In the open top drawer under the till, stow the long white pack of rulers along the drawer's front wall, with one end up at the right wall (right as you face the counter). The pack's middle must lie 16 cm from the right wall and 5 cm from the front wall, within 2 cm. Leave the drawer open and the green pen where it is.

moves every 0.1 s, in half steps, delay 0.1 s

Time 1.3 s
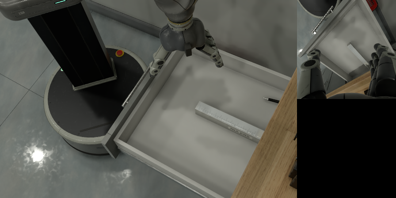C561 R494710389500600500597500525152t500408676i530590678m500590678r470590678e415586411

hold
R504498496500496500500
R513498491497490500500t500501500i500499500m500499500r500499500
R524502484496482498500t500505500i500495500m500495500r500495500
R532508476495474497500
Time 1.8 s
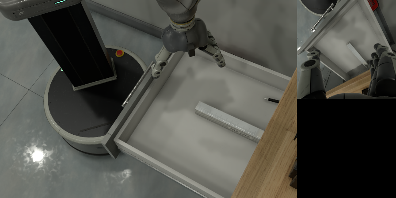C561 R496709387500600498595500531152t500408676i530590678m500590678r470590678e416587410

R541512471495468497500t500511500i500489500m500489500r500489500
R547516466492466497500t500510500i500489500m500489500r500489500
R549524464493466495500t500510499i500489499m500489499r500489499
R549534462493466495500t500507499i500490499m500490499r500490499
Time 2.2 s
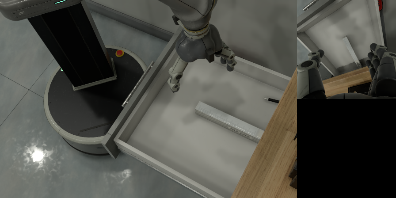C561 R507713379504600494583500556131t500421677i530575679m500575679r470575679e422596405

R551544457492466494500t500506499i500489499m500489499r500489499
R556554461493464493500t500506500i500488500m500488500r500488500
R556564463493466493500t500507500i500487500m500487500r500487500
R552574462493468493500t500508500i500487501m500487501r500487501
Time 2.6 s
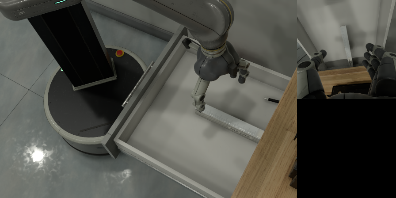C561 R519725370509599491565500576111t500427676i530562678m500562678r470562678e430609399

R547578463496472493500t500509500i500487500m500487500r500487500
R547578469496478493500t500510500i500488500m500488500r500488500
R540570475496486496500t500510500i500490500m500490500r500490500
R531558480497492497500t500511500i500495500m500495500r500495500
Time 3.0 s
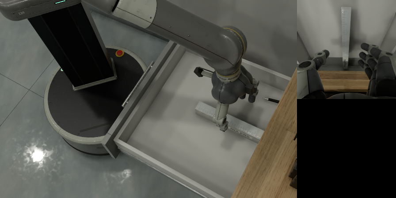C561 R529742363514599491551500586087t500437676i530548678m500548678r470548678e437627395

R522544486t500511500i500497500m500497500r500497500
R513530491t500511500
R506516495t500511500
R503506497t500505500i500496500m500496500r500496500
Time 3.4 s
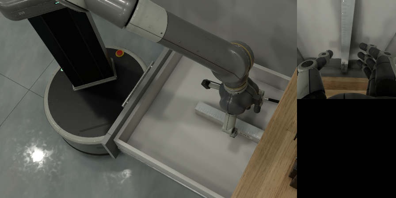C561 R532749361514599491550500587075t500447676i530545678m500545678r470545678e440635395

Rt500503500i500499500m500499500r500499500
Rt500504499i500497500m500497500r500497500
Rt500502500i500501500m500501500r500501500
R501508499t500502500
R502522496i500499500m500499500r500499500
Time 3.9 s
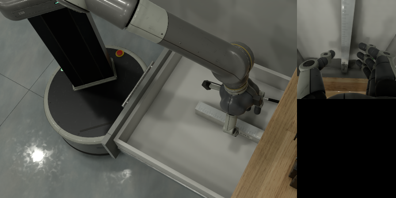C561 R533750360515598491550500587067t500453676i530543678m500543678r470543678e441636395

R503536495t500505500i500495500m500495500r500495500
R504542496
R504540496t500505500i500495500m500495500r500495500
R504534496t500506500i500494500m500494500r500494500
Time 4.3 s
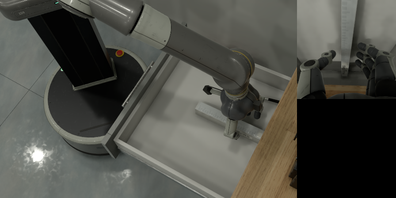C561 R534758360515599491550500587060t500457676i530540678m500540678r470540678e443644395

R503526497t500512500i500488500m500488500r500488500
R503516497t500512500i500488500m500488500r500488500
R500508497t500512500i500488500m500488500r500488500
Rt500513500i500488500m500488500r500488500
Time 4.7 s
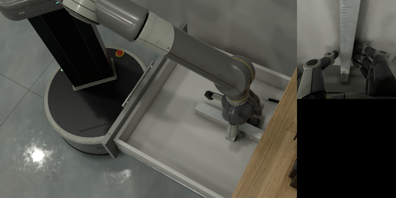C561 R534763359515598491550500587038t500467676i530528678m500528678r470528678e444648396

R500500500t500512500i500495500m500495500r500495500
Rt500501500i500499500m500499500r500499500
Rt500510496i500495498m500495498r500495498
Rt500518492i500489496m500489496r500489496
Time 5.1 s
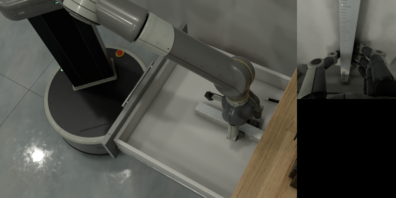C561 R534763359515598491550500587030t500471677i530525679m500525679r470525679e444648396

Rt500525489i500486495m500486495r500486495
R500496500
R500488500i500486495m500486495r500486495
R497478500
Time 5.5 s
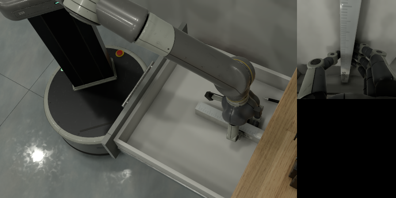C561 R534763359515598491550500587027t500473676i530524678m500524678r470524678e444647396

R493470504
R488472508
R484478509
R484488506500502500500
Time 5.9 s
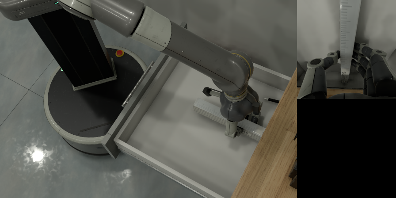C561 R532757360515598491550500587027t500473676i530523678m500523678r470523678e441640395

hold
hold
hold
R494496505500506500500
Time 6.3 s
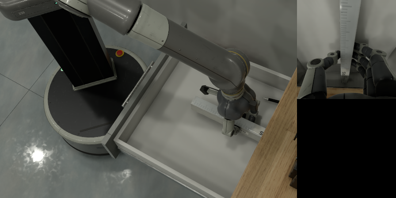C561 R531757360515598491551500586027t500473676i530523678m500523678r470523678e441639395

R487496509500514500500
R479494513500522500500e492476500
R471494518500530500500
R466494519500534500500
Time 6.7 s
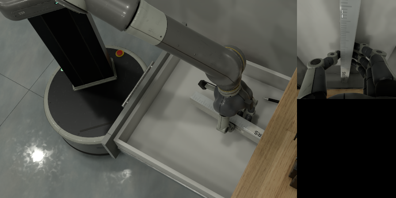C561 R527756363514598488564500577022t500476675i530522678m500521677r470520677e439633395

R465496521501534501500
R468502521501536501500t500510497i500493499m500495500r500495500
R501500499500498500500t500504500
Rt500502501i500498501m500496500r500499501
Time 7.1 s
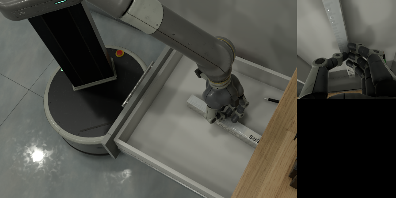C561 R523755366512598486575500566000t500493669i530509674m500512675r470509674e439628397

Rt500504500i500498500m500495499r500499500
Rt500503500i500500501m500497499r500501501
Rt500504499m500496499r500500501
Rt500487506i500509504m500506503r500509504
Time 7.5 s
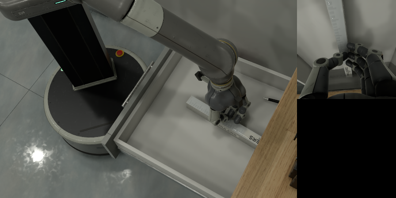C561 R523755365512598487573500568000t500493670i530508675m500512676r470509675e439629396

R500494500t500478505i500517503m500513502r500517503
R500484500t500471505i500524502m500516501r500524502
R500478497500496500500t500475502i500522500m500519500r500522500
R500480494500490500500i500515500m500516500r500515500
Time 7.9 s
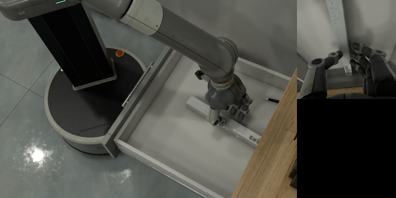C561 R523753365512598487573500568029t500473676i530526678m500524678r470526678e439628397

R500488492500484500500t500491500
R499496490500480500500m500505500
R500512492500482500500
R505528493500484500500
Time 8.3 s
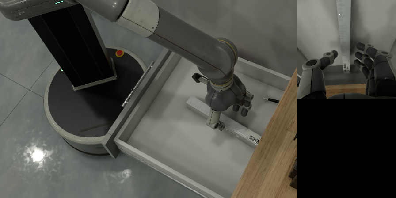C561 R523751363514598488564500577053t500461676i530537678m500537678r470537678e437627395

R506540495500490500500
R506542497t500502500i500499500m500499500r500499500
R504534496t500510500i500490500m500490500r500490500
R502524496t500512500i500488500m500488500r500488500
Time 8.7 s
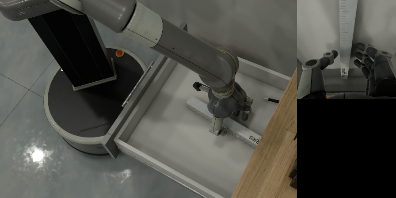C561 R525761362514598489559500581050t500462676i530535678m500536678r470535678e439636394

R500514497t500512500i500488500m500488500r500488500
Rt500512500i500488500m500488500r500488500
Rt500503499i500500499m500499500r500500499
Rt500509496i500497498m500497498r500497498
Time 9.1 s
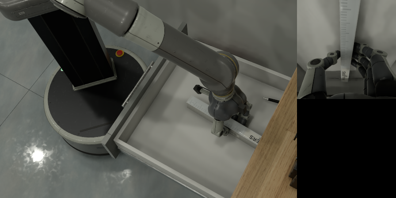C561 R525762362514598489559500581030t500472677i530524678m500524679r470524679e439637393

Rt500518492i500494497m500494497r500494497
Rt500522491i500490497m500490496r500490497
Rt500520492
Rt500521492i500487496m500487496r500487496
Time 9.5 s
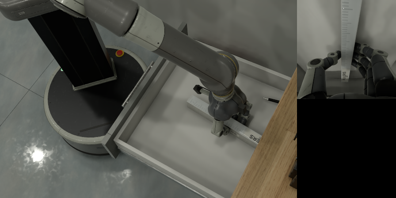C561 R525763362514598489559500581028t500474675i530525677m500525677r470525677e439637393

hold
R500496500
hold
hold
R499492499
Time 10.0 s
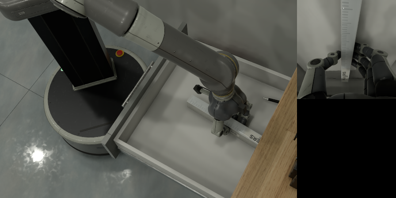C561 R525762362514598489559500581027t500474675i530525677m500525677r470525677e439637393

R499486499
R496478501
R491472505
R485472508
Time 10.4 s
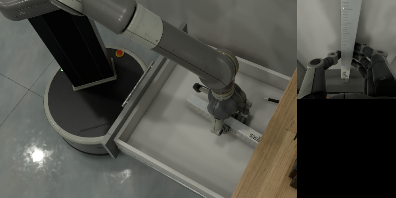C561 R524759362514598489559500581027t500474675i530525677m500525677r470525677e438635393

R484482509
R491490505
hold
hold
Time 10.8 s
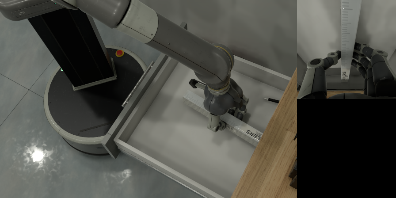C561 R522756364514598489559500581027t500474675i530525677m500525677r470525677e436630393

hold
R493498504500506500500
R488498508500514500500
R482496513500522500500
R476496516500528500500
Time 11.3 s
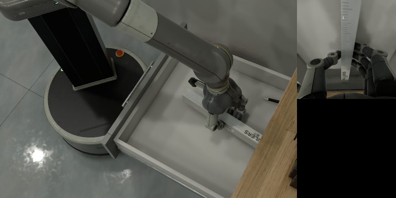C561 R521756364514598489563500577027t500474675i530525677m500525677r470525677e436628394

R472496517500530500500
R468496518500532500500
R468496515500534500500
R469494517501534501500
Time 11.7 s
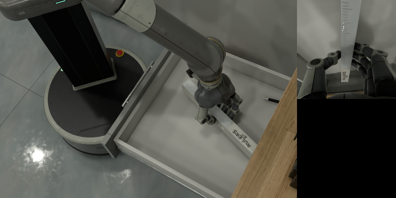C561 R514756368511598485581500558027t500474675i530525677m500525677r470525677e437620399

R471494518500534503500
R469496517498536504500e507480520
R466496517498534507500
R467496514497532508500
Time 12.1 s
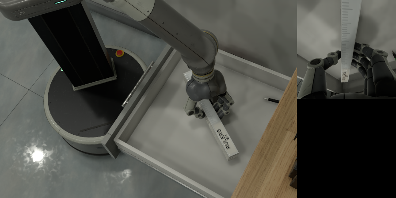C561 R508755372506598483593501537027t500474675i530525677m500525677r470525677e438617402

R467498514498532510500
R467498514498532513500
R468496512499532514500
R471496513501532516500
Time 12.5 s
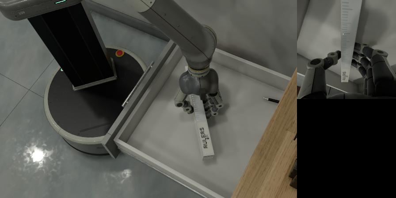C561 R500755375492598481599510509027t500474675i530525677m500525677r470525677e442614408

R470498511501530516500t500520493
R467500511501530516500
R465500509502532517500
R466500507505530517500
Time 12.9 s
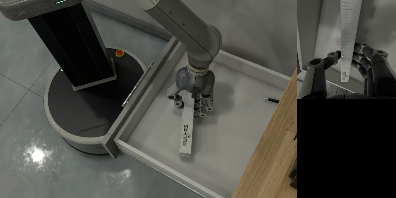C561 R492754378477596486597521485027t500474675i530525677m500525677r470525677e444617410

R466502504505530514500
R464502505505528514500
R464502505505526512500
R467502502504524510500
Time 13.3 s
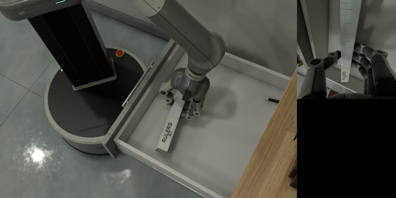C561 R485755379465594495589532467027t500474675i530525677m500525677r470525677e445620408

R469504501504522507500
R470506500503518503500
R473508500501514501500
R477510499501510501500
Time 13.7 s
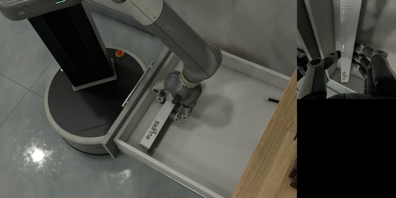C561 R478756380460592504580537453027t500474675i530525677m500525677r470525677e443621405

R484512501
R492512500
hold
R499500499
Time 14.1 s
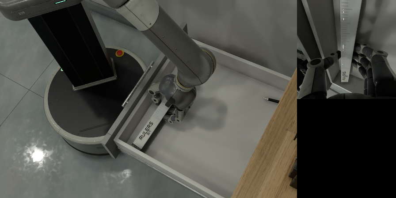C561 R475759380460591506578538451027t500474675i530525677m500525677r470525677e443622404

hold
hold
R499506499
R496514496
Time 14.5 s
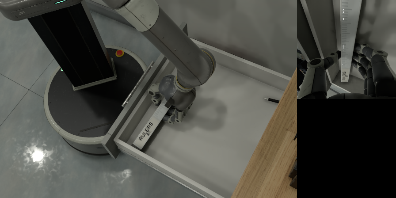C561 R475759379460591506578538451027t500474675i530525677m500525677r470525677e443622404

R496514496
R497510497t500515495i500491498m500491497r500491498
Rt500505498i500497499m500497499r500497499
Rt500499500i500501500m500501500r500501500
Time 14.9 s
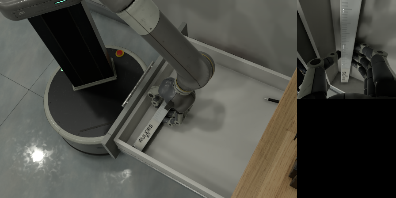C561 R474762379460591506578538451028t500473675i530525677m500525677r470525677e443625403

Rt500498500i500502500m500502500r500502500
Rt500498500i500504500m500504500r500504500
Rt500497500i500505500m500505500r500505500
Rt500490500i500510500m500510500r500510500
